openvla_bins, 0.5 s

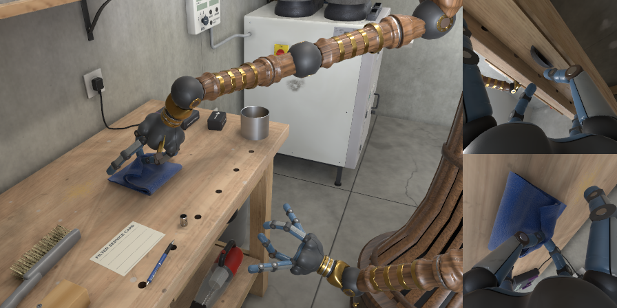R -253 19 1145, -51 61 61, -59 -76 28, 2, tips 0 2 175, 115 0 177, 0 24 175, -116 0 177. L 104 235 1169, -86 -46 19, -27 75 61, 30, tips 0 25 178, 146 0 157, 0 -25 179, -146 0 158. Camera 820, -2 -85 -52

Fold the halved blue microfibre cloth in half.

128 129 129 128 128 128 0 128 126 130 129 128 128 128 129 130 127 128 128 128 128 128 128 128 128 39 128 128 128 128 128 128 128 128 128 128 128 128
